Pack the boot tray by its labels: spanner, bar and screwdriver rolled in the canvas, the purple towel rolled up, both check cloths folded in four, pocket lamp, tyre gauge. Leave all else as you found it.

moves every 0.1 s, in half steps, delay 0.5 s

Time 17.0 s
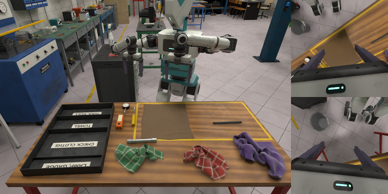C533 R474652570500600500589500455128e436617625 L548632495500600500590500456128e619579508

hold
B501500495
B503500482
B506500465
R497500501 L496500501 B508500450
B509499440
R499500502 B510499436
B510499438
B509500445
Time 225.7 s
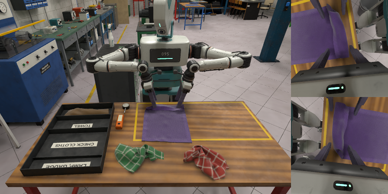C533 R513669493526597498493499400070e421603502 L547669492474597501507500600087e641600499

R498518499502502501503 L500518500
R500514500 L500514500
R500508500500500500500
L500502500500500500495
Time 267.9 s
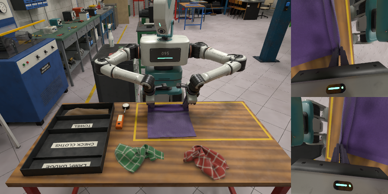C533 R509670489510589545496546411005e435602493 L559670488492589545503455589008e631601492

R499514478517500499500 L501514479515500499500
R499512483515500501500 L501512484515500499500
R499510489512500502500 L501508490513500498500
L499504496
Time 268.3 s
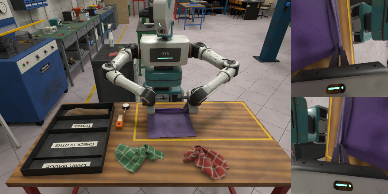C533 R509672481511576564496565424005e445608488 L558672480493576565503435576007e620607487

hold
hold
hold
R499500502501500498514 L502500501500500500506
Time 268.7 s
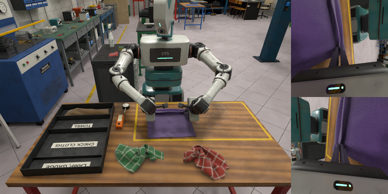C533 R509675476511567573497574432005e455613486 L558675475493567574502426567007e610612484

R499498504501498498512 L501498503500502500512
R499496504 L499496504
R499494504500500500514 L499496502501500498514
R500494500 L499496497500500500500
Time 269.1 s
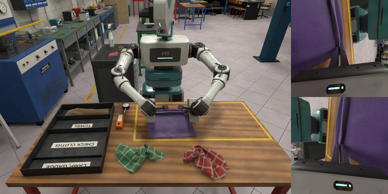C533 R508675476511566574496575433005e457614486 L558675475493566575502425566007e607613483

R501494492500500500505 L498496493
R500494487 L500494487
R501494485 L499494483500500500503
R501494485 L499492485
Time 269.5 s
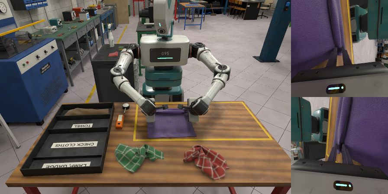C533 R508675477511566574497575434018e457614486 L558675476494566575502425566021e608613483

R499492489498500499505 L499492489498500499500e492484497
R500488494485500501500 L502490494484500499500
R501484498470500502503e442454508 L501486496468500500505
R502480501462500500500 L500480500463500502500
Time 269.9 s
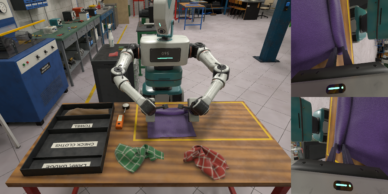C533 R508673475511566574497575434022e458613486 L558674474494566575503425566024e606613483

R501480503462500500500 L499480502463500502503
R501484504462500500500 L501484504461500502500
R501490509464500501504 L499488508463500502500
R502496513466500501500 L499494515466500501500
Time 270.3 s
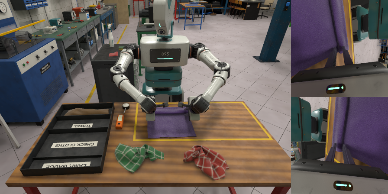C533 R508671473511572569497569428030e457612485 L558672472495572569502431573029e607609483

R503502518468500502500 L498502518468500502504
R500504525468500502500 L497504527468500502500
R500504532468500500504 L497504533468500502500
R500504532468500500500 L497504533468500502500
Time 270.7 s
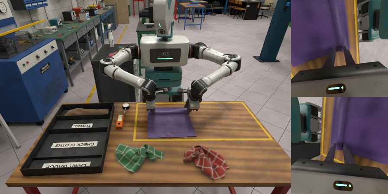C533 R508667474510589544497545411034e443601489 L558668472494589545503455589032e621599487

R501504528468500502500 L499504529468500502504
R501502522468500502500 L501502522470500501500
R503500516470500501500 L501502515472500501500e513484513
R501502509484500499500 L499500508483500501500
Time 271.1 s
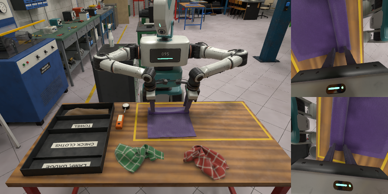C533 R509668479509598520496520402038e434595493 L558668477493598520503480598036e631594493

R499502502496500499505
L500502500500500500500
R500500500
hold
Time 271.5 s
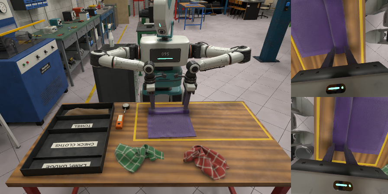C533 R509668485508600495496495400038e429591497 L558669483492600496503505600040e638591497

R500500500500500500497
hold
R500500500
R500500500500500500507
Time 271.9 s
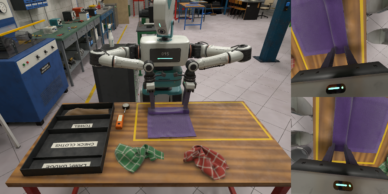C533 R509669485509599490496490401038e429590498 L558669484492599490503510599040e638589498

hold
L500500500500500500503
R499504504495498503500 L500504506496498501500
R499510510489496501497 L499508515489496501497
R499512516487496500500 L499512523487496502500
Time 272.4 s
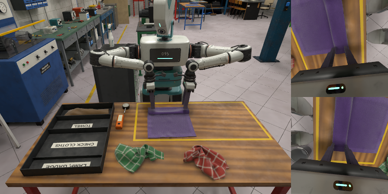C533 R509669485509599490496490401040e429590498 L558669484491599490503510599040e638589498

R498516518487496500495 L497516527487496500492
R499518516489496501505 L499518523489496501500
R500518513491498501500 L501516517494498500500
R500518506 L501516511
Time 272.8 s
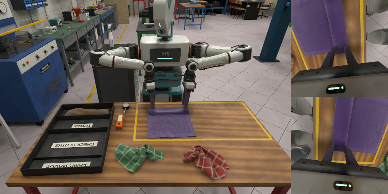C533 R509669486508599488497488401040e429590497 L558670485491599488502512599042e638590498

R499518502e503504497 L499516504498500499500
R500516500e503502497 L499518502
R501516503500500500503 L499518502500500500497
R501514503500500500503 L499516502502500501507
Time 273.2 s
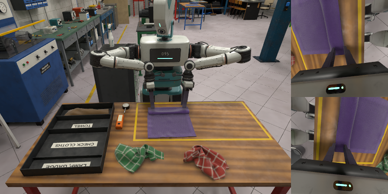C533 R509673489508597479500479402035e429592497 L557674490491597479499521598035e638591497

R500510500500500500503 L500510500
R498504499500500500495 L500504500
R500502500
hold
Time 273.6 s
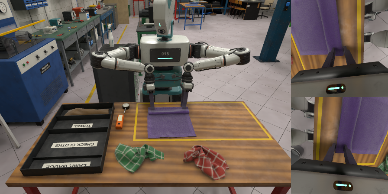C533 R509677490508597478500478403035e430593496 L557677491492597478499522597035e637593496

hold
hold
hold
R499500502503500499495 L499502502500500500494
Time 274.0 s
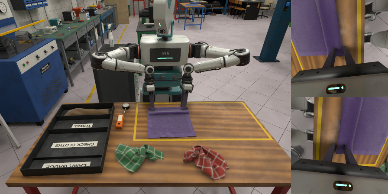C533 R509678490508597477500477403038e431594496 L557679491491597478499522598032e636594496

R499500504504500499490 L501502504502500501490
R499500504 L501500504
R499500504503500499494 L501500504504500501490
R499500504504498499500 L501500504504500499493
R499502504504498499494 L499502504503500499490
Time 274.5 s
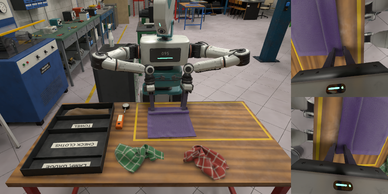C533 R509678490508597478500478403027e431594496 L557679491492597478499522598032e636594496

R501500503 L499502504502500501500
R501500504502500501495 L501500504504500501490
R499502504504500501500 L501500503504500499494
R499502504504500499500 L501502503
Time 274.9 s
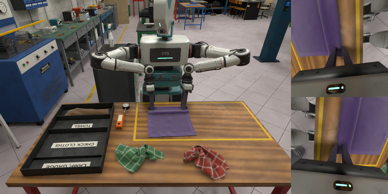C533 R508678491509598480500480402017e430594496 L557679492491598480499520598023e637594496

hold
R499502502500502500497
hold
hold
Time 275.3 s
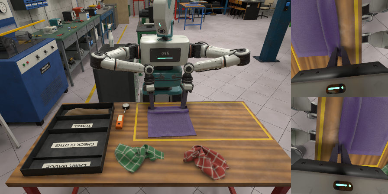C533 R509678492509598482501481402012e429594496 L557679492491598481499519598014e637594496

R498498499508500501494 L502498501508500501495
R498490499516500501494 L503492499516500501495
R499486497521500501500 L501484496521498501495
R497482495521500501500 L500480494522498499500
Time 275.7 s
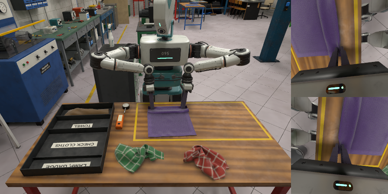C533 R508678492509598483500483402012e429594497 L557678493491598482499518598010e637594496

R498478493522500499500 L499478491522500499500
R499480491522500499500 L499478491523500501500
R500482487523500501500 L500480487523500501500
R499484483525500502500 L499482483525500500500e488496492
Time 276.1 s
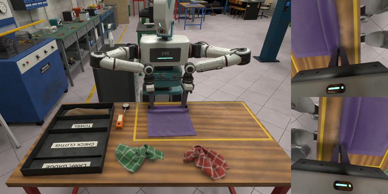C533 R508676492508599490500490400007e429593497 L558677493491599490499510600009e638594497

R499484477525500500500 L502482475526500498500
R499484472525500500500 L501482471525500500500
R498486468525500500500 L502486469525500500500
R498490468525500500500 L504490468525500500500
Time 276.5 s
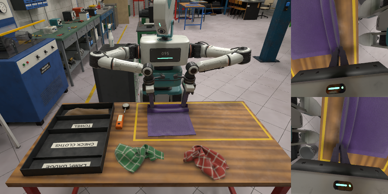C533 R508672490509599507500507400007e428593498 L557672491491599507499493600006e638592497

R498496470525500500500 L502496469525500500500
R496502467525500502500 L502502469523500499500
R496506467525500502500 L501506466523500499500
R498510468523500501500 L501510465523500499500
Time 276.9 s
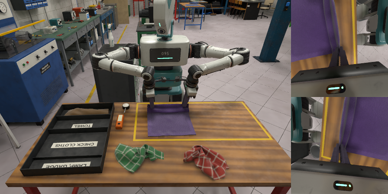C533 R508668485509596526500526404006e432594495 L558668485491596526499473596006e635593495

R498512468520500503500 L500512468522500499500
R498512470518500502500 L501512473520500498500
R498514474516500501500 L500516475518500497500
R499516477516498501500 L501520477515500499490
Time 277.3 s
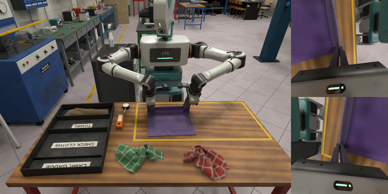C533 R508667477509589545500545411006e439598491 L558667478490589544499455589006e628596491

R499518477515498501500 L501520477513502498500
R500520481512500502490 L501520479513502500500
R499518485512500502500 L501518485513500500500
R499512489510500501500 L501514490509500499500
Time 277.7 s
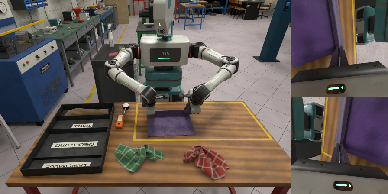C533 R508669471509582557500557418006e450604487 L558669472490581557499442582006e618602486

R499506496 L500508494504500499500
hold
hold
L502500501
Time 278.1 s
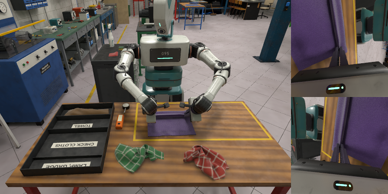C533 R508673466508573567500568426006e463610484 L557674467490573567500432574005e607608483

hold
hold
R499500502502500501514 L501498503501500498514
R499498504502500501512 L501496503501502498512
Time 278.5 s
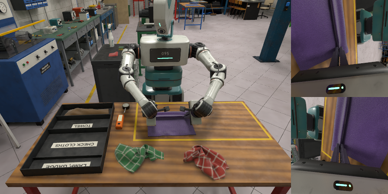C533 R508674465508571570500570428005e469612484 L557675466490571570499430571005e601611482

R499496504 L501496504
R499496502500500500514 L501496504501500498514
R501496498 L501496498
R500494494500500500504 L498494493500500500505
R500494487e528490499 L498494487
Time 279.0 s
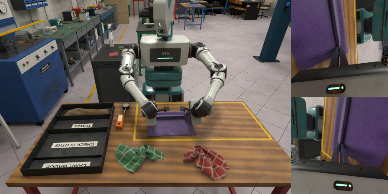C533 R508674465508571570500570429005e469612484 L557675466490571570499430571005e602611482

R499494485500500500503e539486498 L499492485
R500494487e536486499 L500492487
R499492489498498499500e523482499 L499492489498500499505
R501492490489498501500e480456496 L500494494489500501500
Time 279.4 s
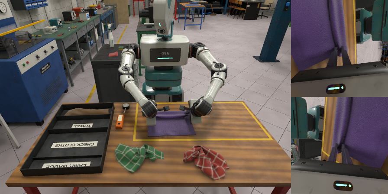C533 R507674465508571570500570429020e469612484 L558674466491571570499430571017e602610482

R502492494481500500500 L499492497481500500500e548470501
R500490500477502499505 L501488498477500499500
R500486500471502499500 L498486499473500499500
R502484501465500499503 L499484502466500501505
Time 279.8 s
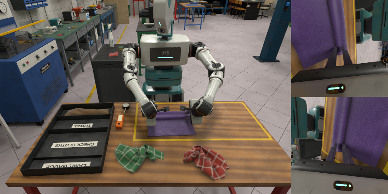C533 R507672463508571570500570429024e475609484 L557672464491571570499430571022e598609482

R503486505462500500500 L501484504461500502500
R503490509462500500500 L499490508462500500500
R501496515465500499500 L499496516466500499500
R499500521466500499504 L501502523468500500504
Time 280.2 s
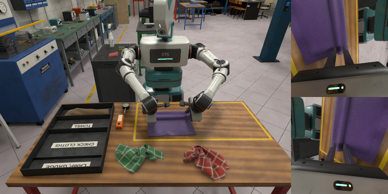C533 R507670461508579561500561421029e467598484 L557671462492579561499439579027e606604482

R500504532468500500500 L501504530468500500500
R502504539468500500500 L501504536468500500500
R501504540468500500500 L499504540468500500500
R501502540468500500504e478460527 L499504540468500500504
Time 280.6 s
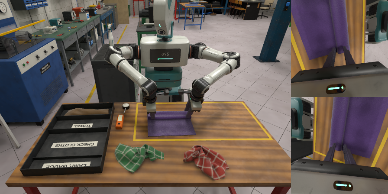C533 R508668462508593536500536407032e452582489 L557668463492593536499464593032e620595487

R501502534468500500500e478474520 L500502532468500500500
R503502524469500498500e485484514 L497500522468502500500
R502502513479500499500e493494508 L498500512481502500500
Re497498503 L499498504493500502500
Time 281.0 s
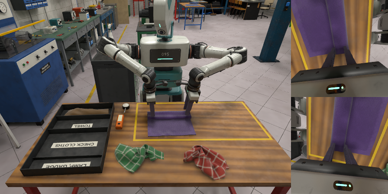C533 R508668468508599515500515401036e443572497 L557669468492599515499485599036e631590493

hold
hold
R498508499496498501500 L502508501496500499500
R499516497489498501503e500510494 L502516501490500499500
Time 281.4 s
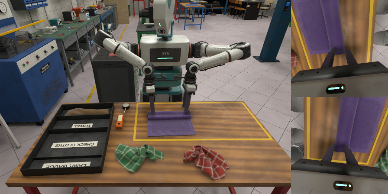C533 R508669476509599486500486401040e439565502 L557669476492599486499513599040e636585497

R501520498489498501500 L502522501488500498500
R502520501492498499500 L502522501490500499503
R499520502 L501520503
R499520502498500499493e497520491 L501518504499500502497
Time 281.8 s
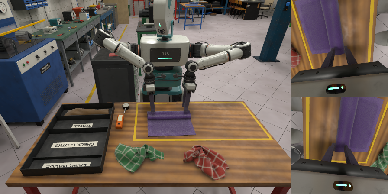C533 R508669477509598483500483401040e439565502 L557669477491598483499517599040e636585498

R499518502e497520489 L499518502
R499516502e501514492 L500516500500500500496
R499514502 L500514500500500500506
R500510500500500500504 L500510500
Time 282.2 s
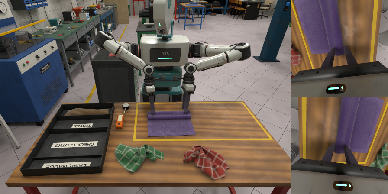C533 R508672476509597477501477403040e440566500 L557673477493597476499524597040e636587497

hold
L502502501
hold
hold
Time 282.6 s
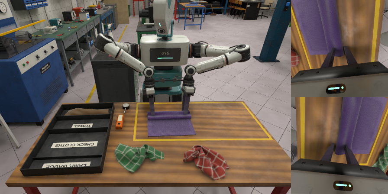C533 R508677477509597475501475403043e440570498 L557677477492597475499525597040e635589496

L500502500
hold
hold
R501502503502500501494 L499500502501500498495
R501502503502500501489 L501500504503500499490
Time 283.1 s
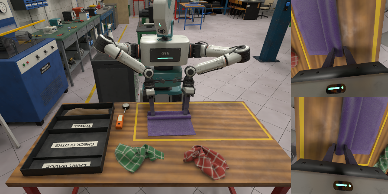C533 R508678477509596475502475403037e440571498 L557678477492596475499525597036e636590496

R501500504 L501500504
R501500504504500499489 L499500504502498501484
R501500504 L501500504504498501500
R501500504504502499494 L501500504504500499494
R501500504 L501500504
R501500504502500501493 L498500506502500501493
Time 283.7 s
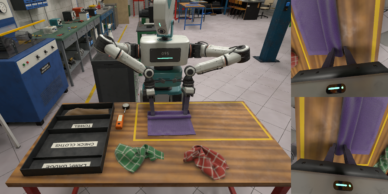C533 R508678477509597476502475403031e440571498 L557678478492597476499524597036e635589496

R501500504502500501500 L498500506504500501500
R501502504504500499500 L498502506
hold
R499502502
